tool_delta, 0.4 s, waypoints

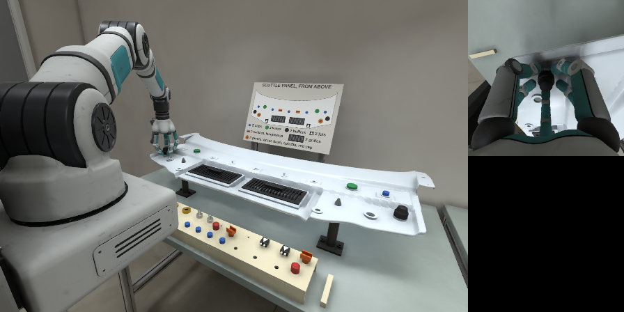R -316 322 997, 0 100 0, 99 0 -15, 38, tips 0 -27 147, 26 -9 147, 16 22 146, -16 22 147, -26 -8 147. Base. Camera 485, 0 33 95, 100 -1 0

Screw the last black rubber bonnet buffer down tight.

R500500500500500401501t500500499i500501500m500500500r500500499l500500500
